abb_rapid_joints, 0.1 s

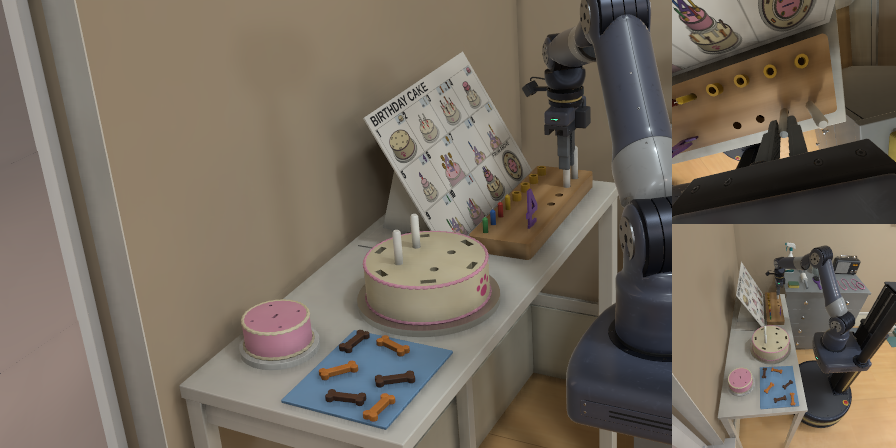R joints 55 46 64 0 70 -55, 375 -447 926, 0 0 -100, 0 -100 0, 13. Torso joints 465. Base. Camera -323 1450 1740, 50 -76 -41, -85 -51 -11
MoveAbsJ [54.8,45.9,64.3,0.1,69.7,-55.1], vmax, fine, tool0;
g_MoveTo 13.3;
Set_torso [464.5];
Set_base [0.0,0.0,0.0];

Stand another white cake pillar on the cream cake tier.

MoveAbsJ [54.8,45.1,63.7,0.1,71.3,-55.1], vmax, fine, tool0;
g_MoveTo 11.3;
